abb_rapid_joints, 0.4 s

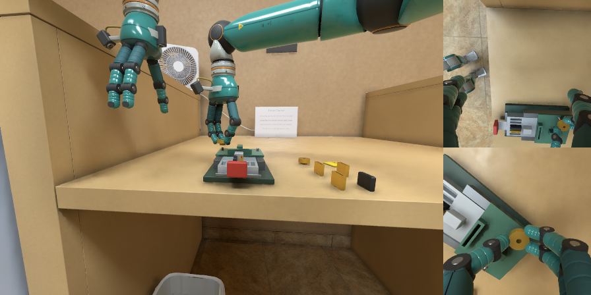R joints 120 55 -82 73 -78 91 -154, 614 -175 926, 0 0 -100, 95 31 0, 17, tips 0 -17 145, 12 17 147, -12 17 147. L joints 149 34 -112 67 -47 81 27, 561 -4 1001, 0 0 -100, 90 -43 0, 126, tips 0 75 145, 12 -74 147, -12 -74 147. Torso joints 382. Head -18 8. Camera 183 -29 966, 94 -31 -14, -31 -95 0
T_ROB_R: MoveAbsJ [120.2,55.2,-81.8,72.7,-78.5,90.9,-154.0], vmax, fine, tool0;
T_ROB_R: g_MoveTo 17.1;
T_ROB_R: Set_thumb [0.0,-17.2,144.9];
T_ROB_R: Set_index [11.5,16.9,146.6];
T_ROB_R: Set_middle [-11.5,17.0,146.5];
T_ROB_L: MoveAbsJ [148.7,34.0,-111.8,66.8,-47.0,81.0,26.6], vmax, fine, tool0;
T_ROB_L: g_MoveTo 126.1;
T_ROB_L: Set_thumb [0.0,75.1,145.4];
T_ROB_L: Set_index [11.5,-74.1,146.5];
T_ROB_L: Set_middle [-11.5,-74.1,146.5];
Set_torso [382.3];
Set_head [-18.3,8.1];

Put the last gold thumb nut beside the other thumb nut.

T_ROB_R: MoveAbsJ [121.3,58.3,-82.0,74.1,-77.3,92.1,-133.0], vmax, fine, tool0;
T_ROB_R: g_MoveTo 2.6;
T_ROB_R: Set_thumb [0.0,-5.0,139.0];
T_ROB_R: Set_index [11.5,4.5,142.1];
T_ROB_R: Set_middle [-11.5,6.8,142.3];
